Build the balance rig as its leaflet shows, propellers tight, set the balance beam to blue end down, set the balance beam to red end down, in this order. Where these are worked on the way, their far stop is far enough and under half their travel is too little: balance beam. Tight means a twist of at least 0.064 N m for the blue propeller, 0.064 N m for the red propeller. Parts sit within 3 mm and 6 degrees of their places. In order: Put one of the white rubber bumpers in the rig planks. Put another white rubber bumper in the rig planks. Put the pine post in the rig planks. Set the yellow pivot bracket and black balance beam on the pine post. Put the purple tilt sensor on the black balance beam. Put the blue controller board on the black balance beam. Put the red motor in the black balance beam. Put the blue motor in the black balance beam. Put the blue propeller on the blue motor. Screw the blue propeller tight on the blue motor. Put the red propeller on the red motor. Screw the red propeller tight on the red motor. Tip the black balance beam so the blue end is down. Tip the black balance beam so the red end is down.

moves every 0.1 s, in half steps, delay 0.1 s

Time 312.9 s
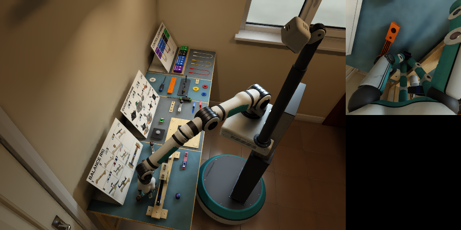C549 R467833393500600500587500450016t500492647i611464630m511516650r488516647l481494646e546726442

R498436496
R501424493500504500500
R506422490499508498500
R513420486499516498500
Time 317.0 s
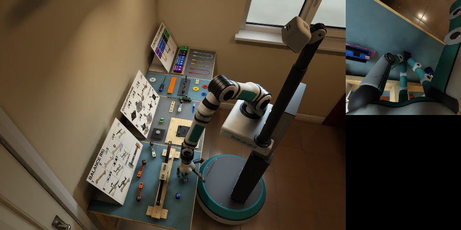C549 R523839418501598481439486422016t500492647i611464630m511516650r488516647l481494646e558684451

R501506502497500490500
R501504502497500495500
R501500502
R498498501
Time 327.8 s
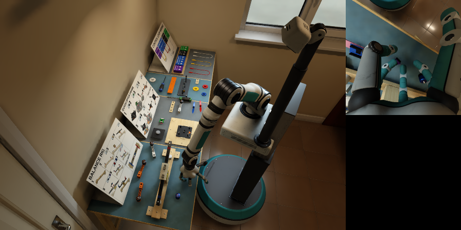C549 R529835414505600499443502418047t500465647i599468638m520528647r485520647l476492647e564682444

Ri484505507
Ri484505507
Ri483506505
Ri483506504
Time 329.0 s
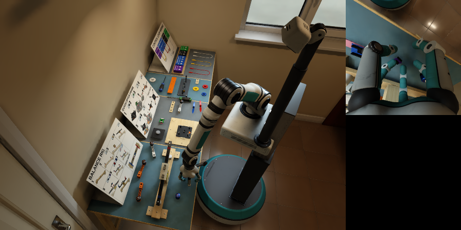C549 R527835415503600500441501420048t500465647i541487650m520528647r484521647l475492647e564682444

R482498509504516507500i488504498
R479500508505516509500i488504498
R479500508505518511500
R481498507505518511500
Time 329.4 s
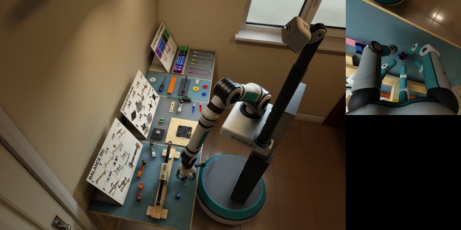C549 R523835417497600502431500428048t500465647i527491647m520528647r484521647l475492647e563682445

R482498509505518509500
R482500509503516510500
R486504507504512507500
R492508506
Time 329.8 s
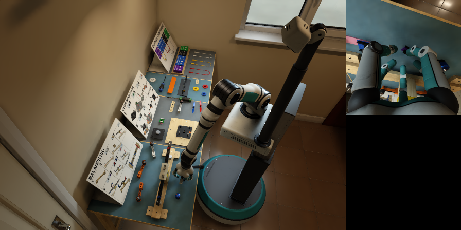C549 R518836418490599506422496437048t500465647i523493647m520528647r484521647l475492647e563683444

R497508504
R499506503
hold
hold
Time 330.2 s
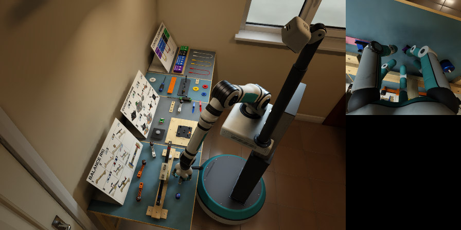C549 R517838419490599507421497438048t500465647i523493647m520528647r484521647l475492647e562685444

hold
R504500500
R507502501
R506504504
R504504503
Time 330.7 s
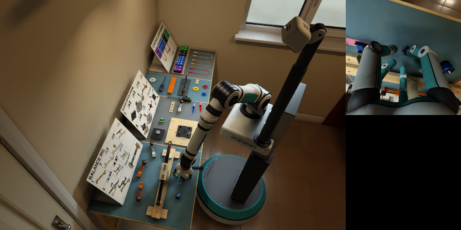C549 R518838419490599507422497438048t500465647i523493647m520528647r484521647l475492647e562685443

R503504501
R503506501
R501504502i502499500
Ri504498501
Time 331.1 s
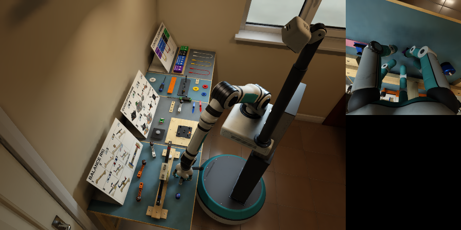C549 R518839419490599507422497438048t500465647i521493646m520528647r484521647l475492647e561686443

R502502499i506498502
R505500497i507497503
R507500496i508498504
R510502497i507499504
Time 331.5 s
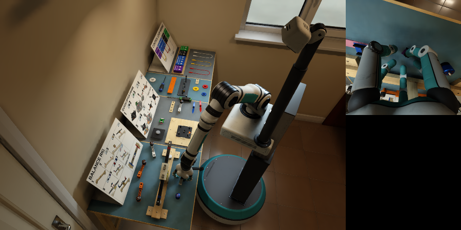C549 R518839418490599507422497438048t500465647i522492646m520528647r484521647l475492647e561686443

R510504497i507500504
R508504498i507501504
Ri509500504
R503504501i512499504
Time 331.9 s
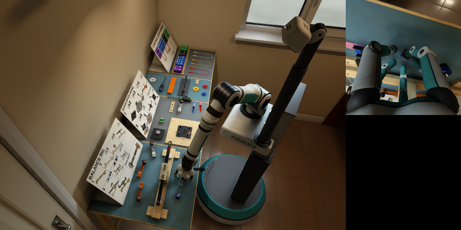C549 R520839418490599507422497438048t500465647i520493646m520528647r484521647l475492647e562686442

Ri515498505
Ri516498505
Ri517497505
Ri502499500
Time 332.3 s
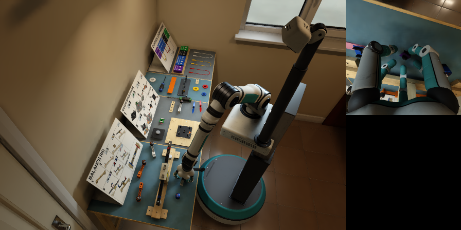C549 R520840417490599507422497438048t500465647i532492650m520528647r484521647l475492647e562686442

R503498501i491500497
R506500499i483501494
Ri489501496
R506500499i496501499
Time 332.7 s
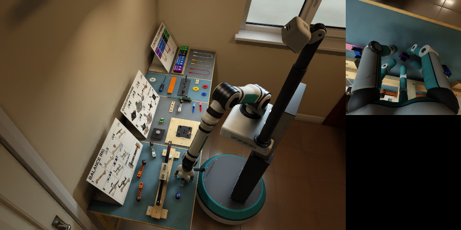C549 R520840417490599507422497438048t500465647i523492646m520528647r484521647l475492647e562686442

R506502499i501501501
R505502497i502500501
R505504497
R506504499i501500500
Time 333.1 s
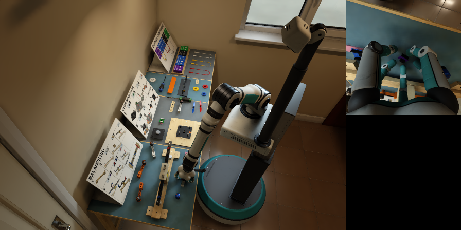C549 R521841417490599507422497438048t500465647i523492647m520528647r484521647l475492647e562687441

R508502498
R510500497m500501500
R512500496i503500501
R512500494i504500502m502502499
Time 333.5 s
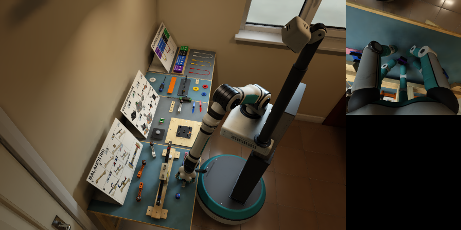C549 R523841416490599507422497438048t500465647i522493646m520528647r484521647l475492647e563687440

R514496493i505499503
R514492493i506498503m502501500
R512488494m500500501
R507484496i501499500m499499501
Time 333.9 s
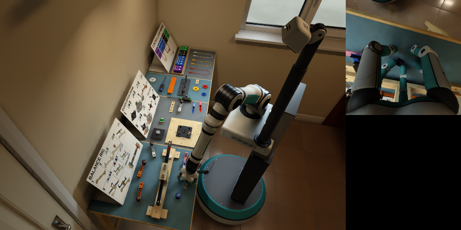C549 R525840414490599507422497438049t500465647i526492648m521529646r484521647l475492647e564686439

R504480500i497500499
R501478502i496501498
R501484502
hold
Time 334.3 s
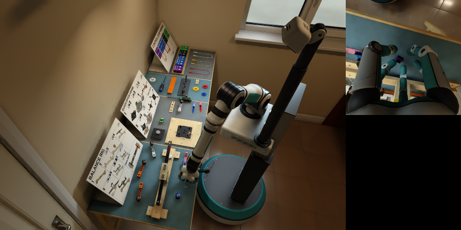C549 R526836414490599507422497438048t500465647i525492647m521528647r484521647l475492647e566683440

hold
R497498504
R492498506
R488500511
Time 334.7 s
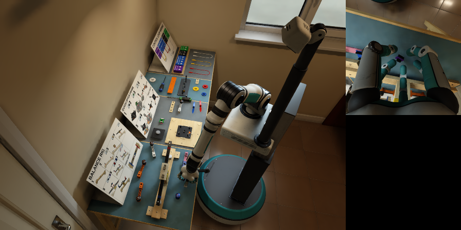C549 R525836414490599507422497438048t500465647i524492647m520528647r484521647l475492647e566683440

R485502514
R481500516
R477500516
R480500513
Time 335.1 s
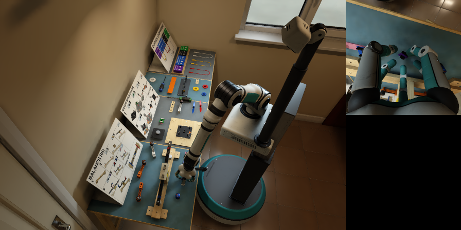C549 R521836417490599507422497438048t500465647i524492647m520528647r484521647l475492647e564683442

R485502510
R491504509
R495504507
hold
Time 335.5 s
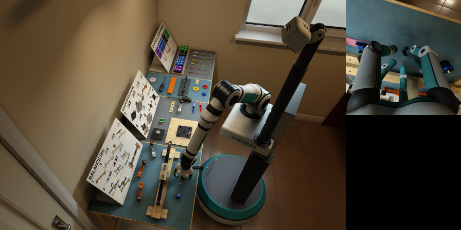C549 R518838419490599507422497438048t500465647i524492647m520528647r484521647l475492647e562685443

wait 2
R499500503
R497502504
R498504501
R500504500
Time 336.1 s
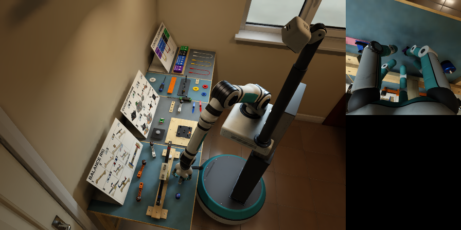C549 R517838419490599507422497438048t500465647i524492647m520528647r484521647l475492647e561685444

R500504500
R503504501
R503504501
R504504503i502500502
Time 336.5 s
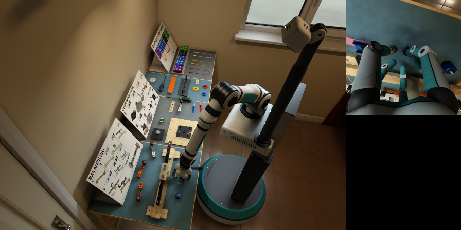C549 R517839419490599507422497438048t500465647i522493646m520528647r484521647l475492647e561686443

R504502500i504499503
R506502499i506499504
R508504498i509498504
R510504497i512498504
